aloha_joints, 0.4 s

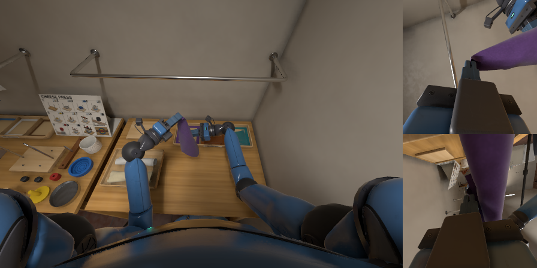R joints -7 20 78 76 -84 99, 564 58 211, 3 97 -22, -100 3 -1, 2. L joints 3 -4 138 54 -59 -151, 514 86 403, 76 -65 -1, 27 33 -90, 2. Torso joints 715. Base. Camera 104 -2 832, 59 -2 -80, -3 -100 0
[0.060, -0.073, 2.405, 0.946, -1.038, -2.644, 0.02, -0.118, 0.354, 1.362, 1.327, -1.459, 1.736, 0.02, 0.715, 0.000, 0.000, 0.000]

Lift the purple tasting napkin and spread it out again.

[-0.078, -0.156, 2.457, 0.632, -0.834, -2.680, 0.00, -0.117, 0.357, 1.364, 1.317, -1.459, 1.726, 0.00, 0.715, 0.000, 0.000, 0.000]
